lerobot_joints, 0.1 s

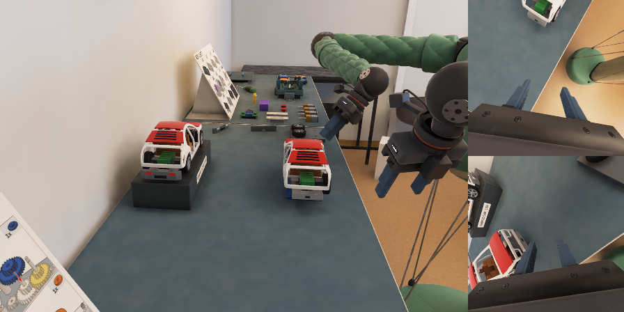R joints 90 22 -97 139 -133 88 -34, 511 108 934, 56 26 -79, -29 -83 -48, 39. L joints 101 124 -86 129 114 -88 -53, 337 631 1026, 22 -38 -90, -87 -50 0, 60. Torso joints 597. Camera 419 1312 1336, 29 -88 -38, -95 -32 1
{"right_j1.pos": 90.1, "right_j2.pos": 21.6, "right_j3.pos": -96.9, "right_j4.pos": 139.0, "right_j5.pos": -133.5, "right_j6.pos": 88.0, "right_j7.pos": -34.3, "right_grip.pos": 36, "left_j1.pos": 100.6, "left_j2.pos": 124.3, "left_j3.pos": -86.3, "left_j4.pos": 129.0, "left_j5.pos": 114.2, "left_j6.pos": -88.0, "left_j7.pos": -53.0, "left_grip.pos": 54, "t1.pos": 597.2}

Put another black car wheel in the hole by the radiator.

{"right_j1.pos": 87.5, "right_j2.pos": 26.6, "right_j3.pos": -94.2, "right_j4.pos": 140.0, "right_j5.pos": -133.4, "right_j6.pos": 84.8, "right_j7.pos": -30.5, "right_grip.pos": 38, "left_j1.pos": 100.6, "left_j2.pos": 124.3, "left_j3.pos": -86.3, "left_j4.pos": 129.0, "left_j5.pos": 114.2, "left_j6.pos": -88.0, "left_j7.pos": -53.1, "left_grip.pos": 54, "t1.pos": 597.2}
